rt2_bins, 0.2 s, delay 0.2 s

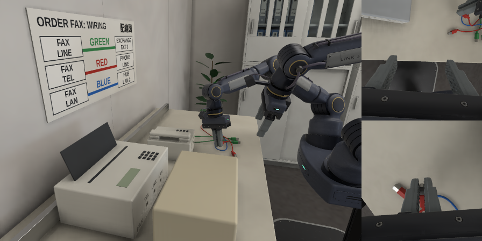R 532 96 57, -21 11 -97, 92 -32 -23, 7. L 393 281 229, 23 -32 -92, 6 -94 34, 72. Base. Camera 459 1021 492, 24 -91 -34, -97 -26 2

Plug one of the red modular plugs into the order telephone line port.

0 132 125 130 131 138 102 245 137 111 119 117 122 131 114 128 128 128
